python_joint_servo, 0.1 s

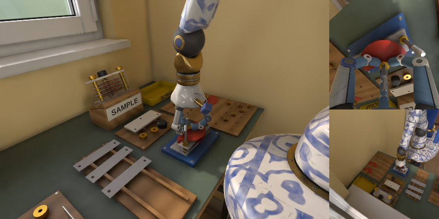R joints 7 23 1 133 -1 24 -37, 388 -39 40, 0 0 -100, 86 51 0, 20, tips 0 -18 132, 16 9 132, -16 8 133. Torso joints 505. Base. Camera 149 348 365, 56 -67 -49, -78 -62 -5
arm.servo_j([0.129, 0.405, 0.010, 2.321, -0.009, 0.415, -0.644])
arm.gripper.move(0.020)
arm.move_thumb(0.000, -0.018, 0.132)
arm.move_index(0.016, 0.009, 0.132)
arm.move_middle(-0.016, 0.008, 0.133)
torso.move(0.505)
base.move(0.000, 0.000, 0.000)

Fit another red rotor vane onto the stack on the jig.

arm.servo_j([0.129, 0.403, 0.010, 2.323, -0.009, 0.415, -0.644])
arm.gripper.move(0.025)
arm.move_thumb(0.000, -0.021, 0.132)
arm.move_index(0.019, 0.010, 0.132)
arm.move_middle(-0.018, 0.009, 0.133)
